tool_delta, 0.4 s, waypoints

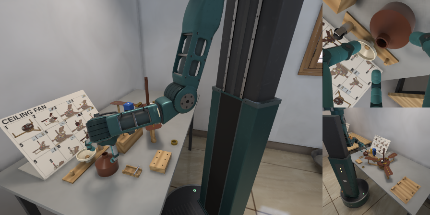R -255 403 497, -39 86 33, -22 26 -94, 78, tips 0 -36 153, 56 32 152, -35 20 153. Base. Camera 1249, -1 41 91, 100 3 0

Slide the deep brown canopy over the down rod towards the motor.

R502501503500500500496t500501500i500501500m504497500 B500500500
